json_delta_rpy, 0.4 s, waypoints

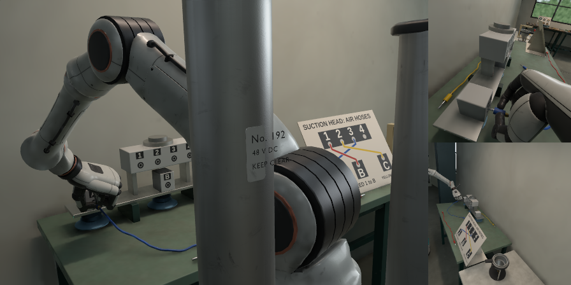R 823 85 85, 42 1 -91, 6 -100 1, 0, tips 22 51 155, 26 79 158, 9 64 88, -15 61 79, -32 60 72. Base. Camera -255 277 490, 86 -47 -21, -49 -87 -4

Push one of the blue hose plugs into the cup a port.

{"arm": {"position": {"x": 13.5, "y": 2.4, "z": 0.1}, "rotation": {"roll": 0.0, "pitch": 0.0, "yaw": -0.1}, "thumb": {"thumb_x": 5.9, "thumb_y": 22.1, "thumb_z": -11.6}, "index": {"index_x": 4.5, "index_y": -21.4, "index_z": -14.5}, "middle": {"middle_x": 0.0, "middle_y": 0.8, "middle_z": -0.1}, "ring": {"ring_x": -0.2, "ring_y": 0.1, "ring_z": -0.2}, "little": {"little_x": 0.7, "little_y": 0.0, "little_z": 0.1}}, "base": {"forward": -0.6, "left": -0.2, "turn_left": 0.0}}
